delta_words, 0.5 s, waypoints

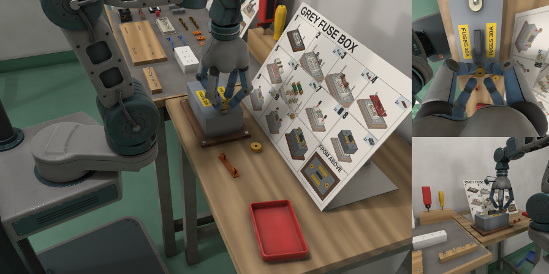R 41 520 743, 0 100 0, 87 0 -50, 30, tips 0 -24 157, 25 0 157, 0 25 157, -25 0 157. Base. Camera 633, 0 65 76, 100 0 0

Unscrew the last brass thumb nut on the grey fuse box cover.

R up 1 away 1 cw 68 close 1t500501500i500500500m500500500r500500500 B500500500
